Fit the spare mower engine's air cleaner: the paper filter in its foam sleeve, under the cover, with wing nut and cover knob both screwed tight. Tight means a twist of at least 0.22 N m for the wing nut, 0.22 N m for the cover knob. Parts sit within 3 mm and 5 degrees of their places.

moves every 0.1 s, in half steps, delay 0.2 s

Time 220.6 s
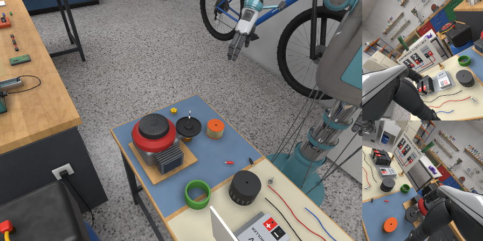C547 R556604439500600500442500418096t515488623i521606624m504606625e603503493 L622601355500600500558500582096t515512623i521394624m504394625e695591353

hold
B501497498
B504488492
B508477483
B512466475
B515456468
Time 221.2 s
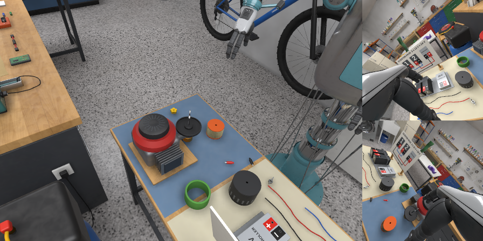C547 R552603444499600500440500420096t515488623i521606624m504606625e599503497 L616601358500600500560500580096t515512623i521394624m504394625e687591354

B517448462
B518443458
B519440456
B520439456
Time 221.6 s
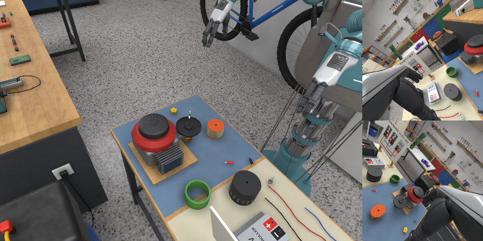C547 R531604467500600500432500427096t515488623i521606624m504606625e584503515 L584601375500600500568500573096t515512623i521394624m504394625e656591363

B520440457
B518444460
B516451464
B513459469
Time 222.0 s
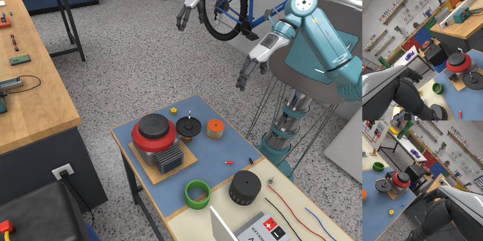C547 R511604495500600500424500435096t515488623i521606624m504606625e572503532 L553601397500600500576500565096t515512623i521394624m504394625e627591374

B510468476
B507479485
B504491493
hold
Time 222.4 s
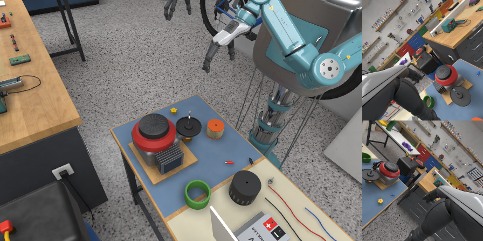C547 R499604517500600500418500442096t515488623i521606624m504606625e562503550 L532601415501600500582500558096t515512623i521394624m504394625e602591388

hold
hold
hold
hold
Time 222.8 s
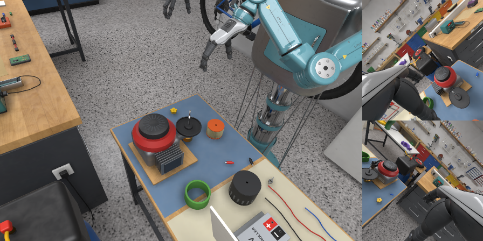C547 R499604517500600500418500443096t515488623i521606624m504606625e561503552 L532601415500600500582500557096t515512623i521394624m504394625e599591389

hold
hold
hold
hold
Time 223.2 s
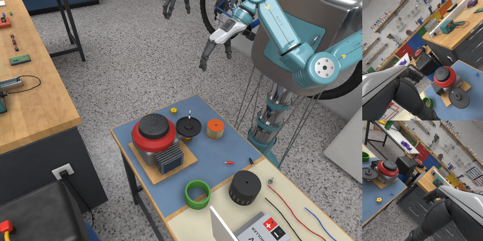C547 R499604518500600500418500443096t515488623i521606624m504606625e561503552 L531601416500600500582500557096t515512623i521394624m504394625e599591389

hold
hold
R500504500
R498508501
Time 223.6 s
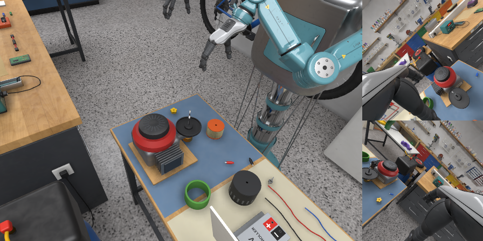C547 R498604518500600500418500443096t515488623i521606624m504606625e561503552 L531601416500600500582500557096t515512623i521394624m504394625e599591389

R495514503500500502500
R495518503
R495524503497498503500
R495528503
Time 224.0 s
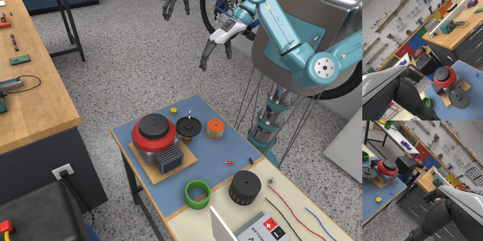C547 R498606518499600500418499443096t515488623i521606624m504606625e560504555 L531601416500600500582500557096t515512623i521394624m504394625e599591389

R496534501499498504500
R495540497499498504500
R498546491e481568553
R499550485500496502500e481578553
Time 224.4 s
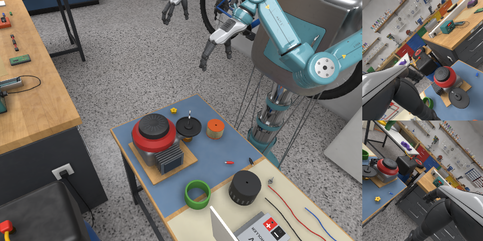C547 R497612518497600498419497442096t515488623i521606624m504606625e557512563 L531601416500600500582500557096t515512623i521394624m504394625e599591389

R503552480500494502500e480586551
R505556472500494502500e477594544
R507558463500492502500e477602538
R511558453500490500500e477610527
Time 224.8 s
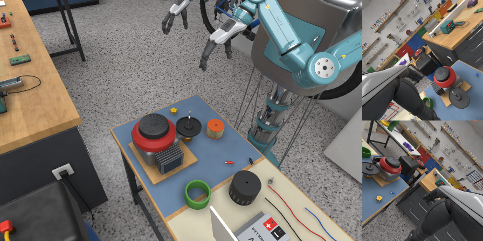C547 R497624514496600498421495439096t515488623i521606624m504606625e552532576 L531601416500600500582500557096t515512623i521394624m504394625e599591389

R515556444500490500500e475614517
R522554435500488500500e478618507
R526550426500484500500
R531546415500482498500
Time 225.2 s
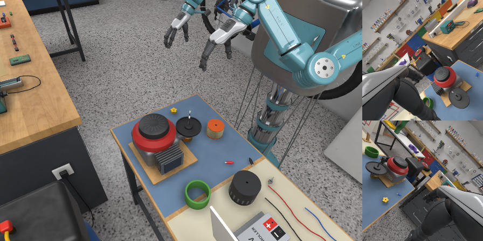C547 R500636503496600497426495433096t515488623i521606624m504606625e547556580 L531601416500600500582500557096t515512623i521394624m504394625e599591389

R534538409500482498500e479618466
R539530405500480498500e482612455
R545522400500476500500e483606442
R551516399500474500500e487604435
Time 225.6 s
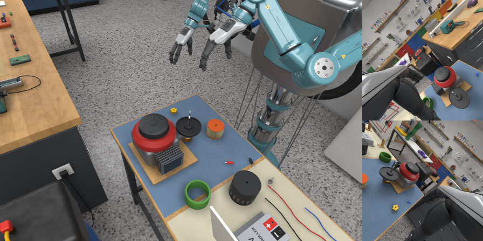C547 R507644484498600497435496424096t515488623i521606624m504606625e542581573 L531601416500600500582500557096t515512623i521394624m504394625e599590389

R551504397500474500500e489594427
R555496400500474500500e492584420
R560490403498474500500e497574417
R563486408498472500500e502566416
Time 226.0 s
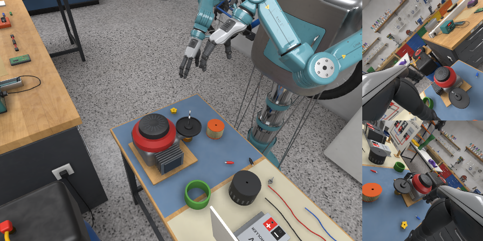C547 R517646463499600497451497413096t515488623i521606624m504606625e540601558 L531601416500600500582500557096t515512623i521394624m504394625e599591389

R564482415498472500500e506558417
R562478422498474500500e507548419
R560474430496476499500e510540424
R556474439496476499500e510532431
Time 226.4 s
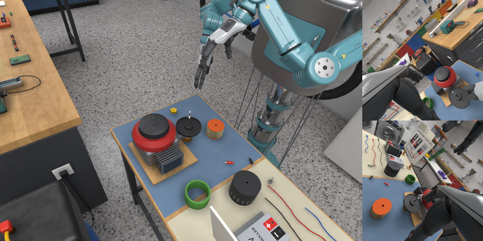C547 R529643447499600496467496406096t515488623i521606624m504606625e540611545 L531601416500600500582500557096t515512623i521394624m504394625e599591389

R551474449498478501500e511526437
R546476455498482501500e510518443
R540478462498484501500e510514451
R531482473498486500500e509510461
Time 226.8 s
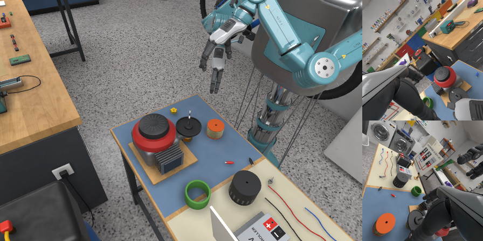C547 R541637434500600494484494402096t515488623i521606624m504606625e542619527 L531601416500600500582500557096t515512623i521394624m504394625e599591389

R523486481498490500500e507508471
R515490487500494500500e505504481
hold
hold
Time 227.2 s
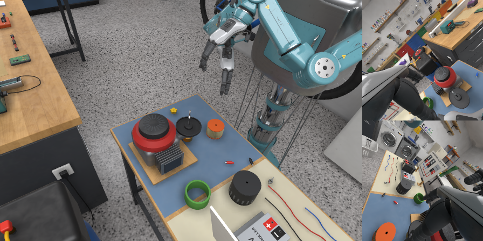C547 R546634429500600493491493401096t515488623i521606624m504606625e544620520 L531601416500600500582500557096t515512623i521394624m504394625e599591389

hold
R500520500t500502500i500499500m500499500 L509500488500508502500e512498474
R500538500498500501500t500506502i500496501m500498500 L521502474500518502500e529494447
R502544499t500504501i500497501m500497500 L535502457500526502500e547490423
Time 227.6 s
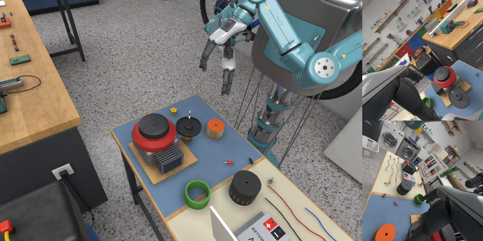C547 R547634429500600493492493401096t515488623i521606624m504606625e544620520 L532601416500600500582500557096t515512623i521394624m504394625e599591389

R502536499t500499500i500501500m500499500 L545500451499532504500e563484410
R500522498i500501500 L549502448501536504500e575486409
R500508500i500501500 L550502446501538502500
L548504446501538502500
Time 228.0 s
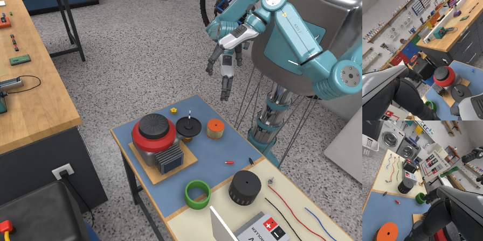C547 R547642429499600492492492401096t515490624i521604625m504604625e547623523 L540601406497600499593503536096t515512623i521394624m504394625e612588370

L546504445499536504500
R500500500 L546502445499536504500
L544502445501536504500e580514466
L544502445501536504500
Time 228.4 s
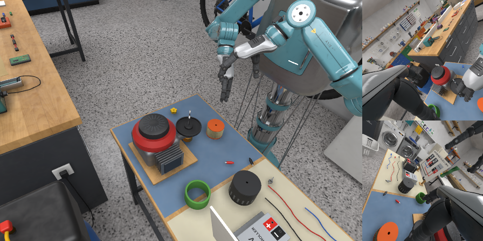C547 R547643429499600492492492401096t515489624i521603625m504604625e547623523 L550602394494600500599506510096t515512623i521394624m504394625e629590359

L544500445499536504500
L544498445499536504500
L543500449500534502500
L535500457500528502500
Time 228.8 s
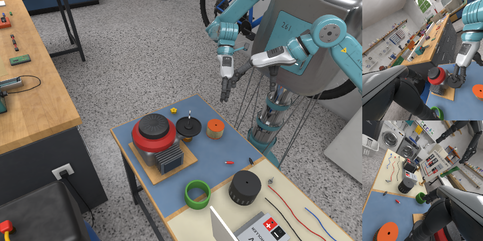C547 R547643429499600492492492401096t515489624i521603625m504604625e547623523 L558602384491600502599509487096t515512623i521394624m504394625e641591354

L522498468500520502500
L510498484
L503500495500504500500
L500500500
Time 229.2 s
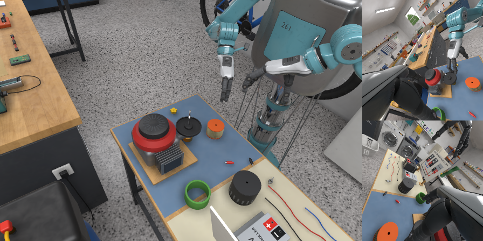C547 R547643429499600492492492401096t515489624i521603625m504604625e547623523 L564602376490599503595511469096t515512623i521394624m504394625e653590351

hold
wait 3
R500504500 L498504501
R500512500e498510500 L497514505e493516502
R500524500e494522499 L497528503e494530501
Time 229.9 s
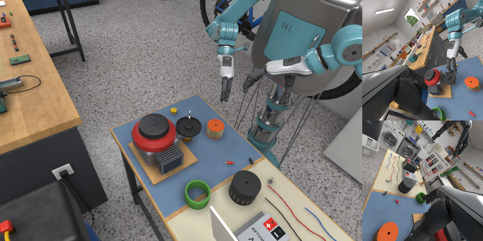C547 R547643428499600492492492401096t515489624i521603625m504604625e547623523 L564602376490599503594511469096t515512623i521394624m504394625e653590351

R500536500e492536498 L498538501500500498500e494542499
R498546500e494544501 L498546500e497548497
R500556500500500498500e498548501 L500554500e500554498
R500558500e500548502 L500558500e502554499
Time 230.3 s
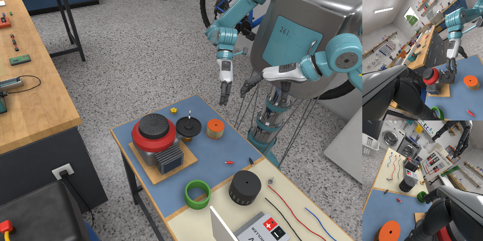C547 R547649429499600492492492401096t515489624i521603625m504604625e546627523 L563608377491600503594510469096t515512623i521394624m504394625e652595351

R500552500e498546501 L500552500e500550498
R500544500e496544499 L500544500e499546496
R500542500e496544499 L500542500e499546496
R500542500e494544499 L500540500e497544495
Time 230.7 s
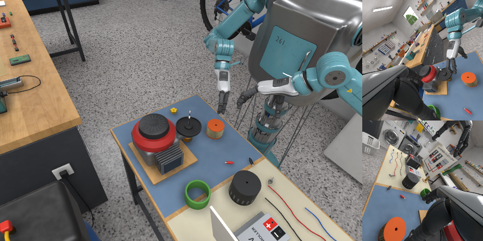C547 R547660428500600493492493401096t515489624i521603625m504604625e546637524 L563619377491600503595510469096t515512623i521394624m504394625e652606351

R500542500e494544499 L500542500e497546495
R500542500e494546499 L498544500e497546495
R500544500e494546499 L500544500e497546495
R500546500e496546499 L500544500e497546495
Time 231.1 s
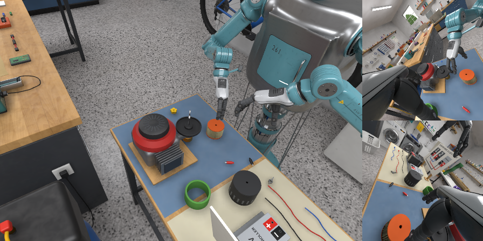C547 R547670428500600492492492401096t515489624i521603625m504604625e545649524 L563630377491600503595510469096t515512623i521394624m504394625e651618350

R500542500e496544499 L500542500e497544495
R500542500e494544499 L500542498e499544494
R500540500e492544498 L500540500e498544493
R500542500e494546499 L500542500e498544493
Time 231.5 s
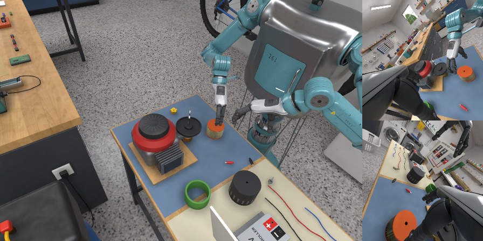C547 R547679428500600492492492401096t515489624i521603625m504604625e544658523 L563638377491600503595510469096t515512623i521394624m504394625e651627349

R500536500e493544496 L500536500e496542493
R500528500e489542493 L502526500e494538492
R500514500e491526494 L502514500e495524495
hold
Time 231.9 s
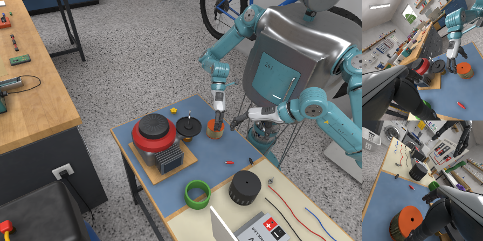C547 R547686429500600493492493401096t515489624i521603625m504604625e543665523 L563645377491600503595510469096t515512623i521394624m504394625e650634348

hold
hold
R500502500
hold
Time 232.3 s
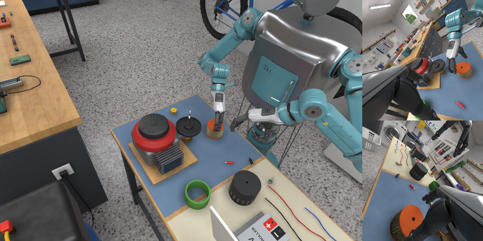C547 R547687429500600492492492401096t515489624i521603625m504604625e541668522 L564646377491599503595510469096t515512623i521394624m504394625e649637347

R500502500
R501514504500500502500 L500500502
R502528507
R501538506502500500500
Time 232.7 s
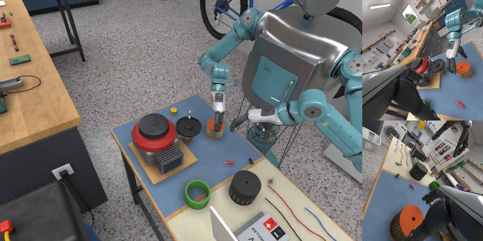C547 R547687429500600492492492401096t515489624i521603625m504604625e542668522 L564646377491600503595510469096t515512623i521394624m504394625e649637347

R500542502
R498540500
R498534500t500505501i500498500m500497500
R500520500t500507501i500496500m500495500
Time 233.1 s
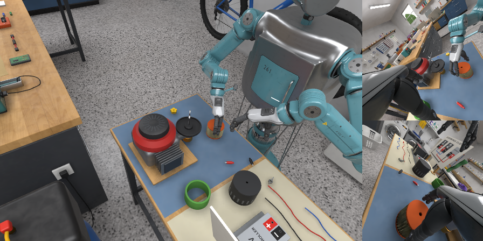C547 R547696429499600493492493401096t515489624i521603625m504604625e544670526 L563646377491600503595510469096t515512623i521394624m504394625e649637347

R500510500i500497500m500495500
Rt500505500i500504499m500495500
Rt500504500i500507498m500495500
Rt500499500m500495500
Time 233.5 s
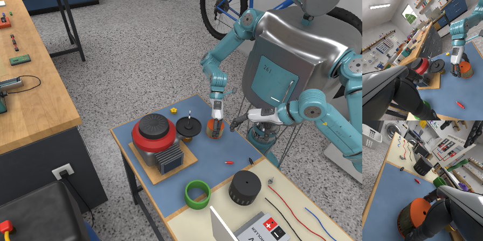C547 R547698429499600493492493401088t515496625i521597627m504599625e545670526 L563646377491600503595510469096t515512623i521394624m504394625e649637347

Rm500495500
Rm500495500
Rt500499500m500495500
Rm500495500
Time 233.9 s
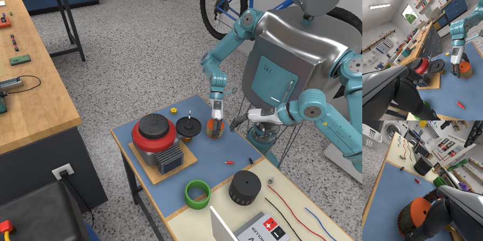C547 R547699429499600493492493401088t515496625i521604625m504593625e545670526 L563646377491600503595510469096t515512623i521394624m504394625e649637347

Rm500495500
Rm500495500
Rt500501500i500499500m500499500
Rt500508501i500495501m500499499 Li500499500
Rt500514502i500492503m500497500 Lt500506497i500492496m500496497
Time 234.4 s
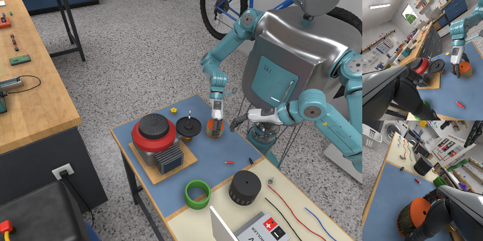C547 R547699429499600493492493401086t515495624i521604625m504587625e545670526 L563646377491600503595510469096t515512623i521394624m504394625e649637347

Rt500516502i500493502m500495500 Lt500515492i500485492m500487493
Rm500494500 Lt500521487i500480487m500484490
Ri500496501m500491499 Lt499518486i500480485m500484488
Ri500495501 Lt499511490m500489491
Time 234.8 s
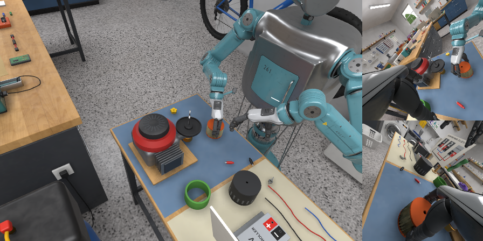C547 R547699429499600493492493401077t515501626i521596627m504589625e545670526 L563646377491600503595510469096t515521619i521387621m504386621e649637347

Lt500505494i500494493m500491493
Rt500512500
hold
R501492502 L492506492500496500500t500495505i500507506m500507506
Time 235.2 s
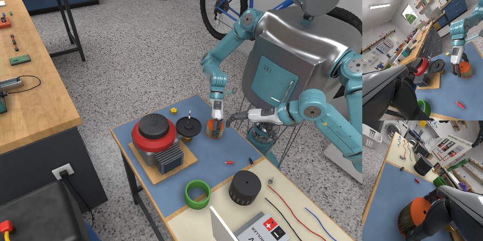C547 R547698429499600493492493401076t515501626i521595627m504588625e545670526 L563646377491600503595510469096t515536607i521371608m504371610e649637347

R501478502 L478518480500492500500t500489510i500512510m500513510
R500452500 L457534467500486500500t500489509m500513510
R500422500500498500500t499513501m501491499 L439550454500482502500t500490507i500512509m500513509
R499400498 L429558446500478502500t500493504i500505504m500505504
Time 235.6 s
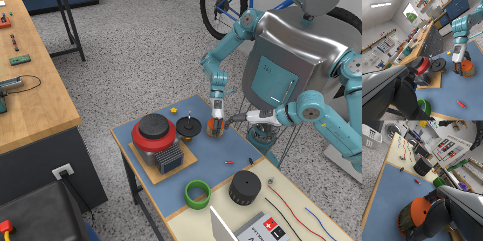C547 R547696430499600493492493401076t516501625i521595627m504588625e544670526 L560649374491600503596510472096t515530613i521379614m504379616e647638348

R499388498500498500500 L425558443500478502500i500506504m500505503
R495386495500498500500 L425558443500476502500t500496502i500504502
R487388493500496500500 L425560445498476501500t500497502m500501500
R472392487 L424564447498476501500t500498500i500507502m500504501
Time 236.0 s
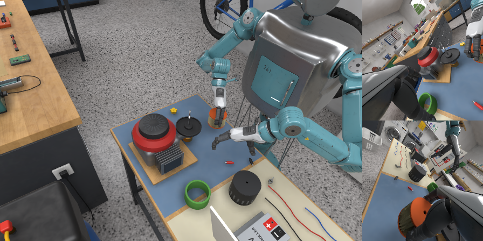C547 R547675429499600493493493401076t515501625i521595627m504588625e536664516 L546660364490599502599510487096t515521618i521387621m504387622e639643351

R455398481 L424566447500476502500t500505497i500501500m500501500
R436410474500498500500 L426568447500476502500t500499500m500499500
R418428466500496500500 L428568448498478501500i500497499m500499500
R407446459 L444564460498482501500m500499500
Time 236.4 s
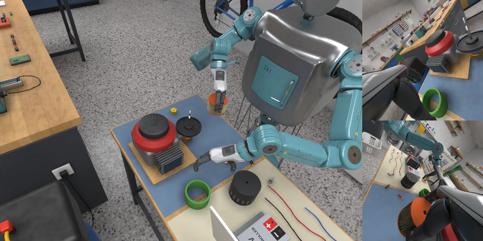C547 R541655427499600493495493400076t515501625i521595627m504588625e528656507 L532672354490599501599510502096t515519619i521392622m504390623e630645356

R401460458500498500500 L474556481t500499501
R412488464500498500500 L495540495
R432530473
R458562486500498502500 L500504500
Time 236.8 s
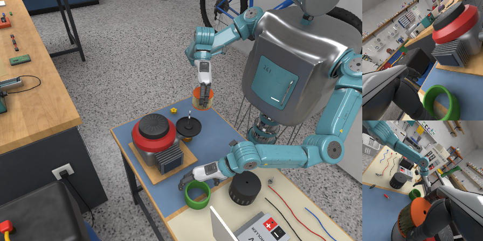C547 R520642418500600493497493400076t515501625i521595627m504588625e521643499 L521686346490599499599510513096t515517620i521389621m504389623e621647362

R478574497500498502500
R494564501
R504554501
R506538501
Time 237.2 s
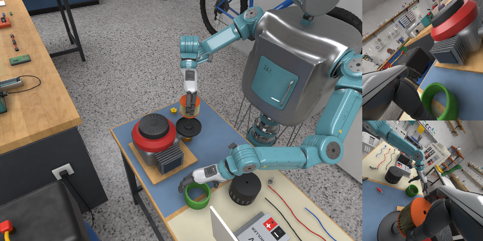C547 R513652416500600493499493400076t515501625i521595627m504588625e523646501 L521687346489599499599511514096t515518620i521389621m504389623e621648362

hold
Rt501513500i499497500
hold
hold
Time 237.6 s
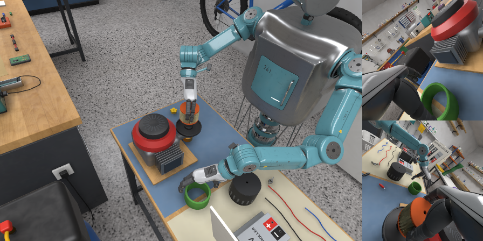C547 R513661416500600493499493400076t515501625i521595627m504588625e525650503 L521687346489599499598511514096t515518620i521389621m504389623e621648362

hold
Rt499514500i500497500m500489499
hold
hold
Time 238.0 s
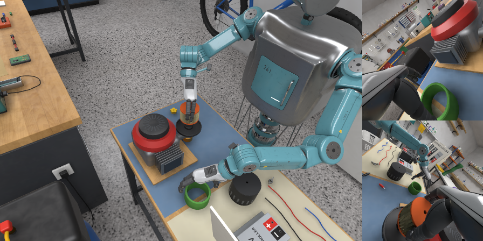C547 R513660416500600493499493400074t516501625i521592627m504588625e525650503 L521687346489599499598511514096t515518620i521389621m504389623e621648362

hold
R502502499499500504500
R505504497499500506500
R505510497499500506500
R500516500
R500518502
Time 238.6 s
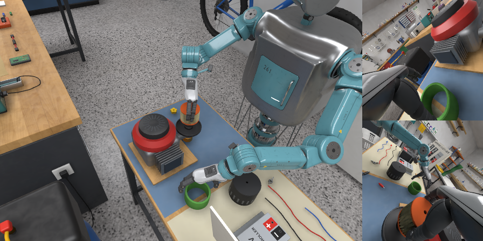C547 R514661416496600492499492400074t516501625i521592627m504588625e525651504 L521687346489599499598511514096t515518620i521389621m504389623e621648362

R500516500t498514500i500499500
R500518500
R500524500
R500532502
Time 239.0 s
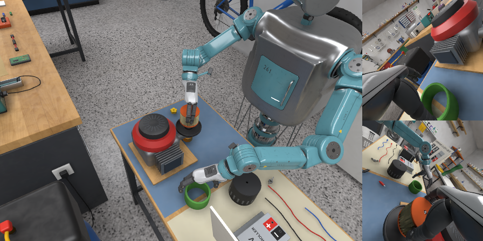C547 R514665416496600492499492400074t516502625i521592627m504588625e526653505 L521687346489599499598511514096t515518620i521389621m504389623e621648362

R500536502
R500530502
R500520500
R500514500
